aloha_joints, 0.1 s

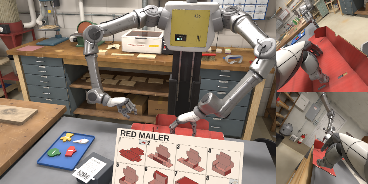R joints 61 62 -129 84 30 60 16, 477 -270 899, 0 57 -82, 0 82 57, 20, tips 14 26 134, 17 76 136, 7 47 80, -11 44 71. L joints 72 35 -119 83 -19 12 84, 533 23 857, 0 -1 -100, -1 100 -1, 86, tips 10 1 133, 25 -101 135, 6 -101 134, -12 -102 131. Torso joints 880. Base. Camera 1538 18 1568, -88 -21 -43, -23 97 -1
[1.249, 0.616, -2.076, 1.445, -0.335, 0.207, 1.472, 0.83, 0.010, 0.001, 0.133, 0.025, -0.101, 0.135, 0.006, -0.101, 0.134, -0.012, -0.102, 0.131, 1.064, 1.082, -2.249, 1.473, 0.532, 1.055, 0.274, 0.19, 0.014, 0.026, 0.134, 0.017, 0.076, 0.136, 0.007, 0.047, 0.080, -0.011, 0.044, 0.071, 0.880, 0.000, 0.000, 0.000]

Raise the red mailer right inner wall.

[1.218, 0.609, -2.058, 1.412, -0.335, 0.229, 1.445, 0.80, 0.010, -0.002, 0.134, 0.025, -0.100, 0.136, 0.007, -0.101, 0.135, -0.012, -0.102, 0.131, 0.992, 1.046, -2.188, 1.401, 0.503, 1.061, 0.291, 0.19, 0.015, 0.026, 0.134, 0.017, 0.076, 0.136, 0.007, 0.047, 0.080, -0.011, 0.044, 0.071, 0.879, 0.000, 0.000, 0.000]
